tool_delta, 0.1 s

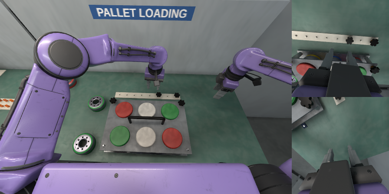R 368 479 336, 0 100 0, 30 0 95, 48. L 43 518 406, -1 100 -1, 99 1 -15, 44. Base. Head 0 57. Camera 647, 0 84 54, 100 0 0

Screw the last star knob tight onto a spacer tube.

R488506498500500471500 L513527514499501452500 B500500500
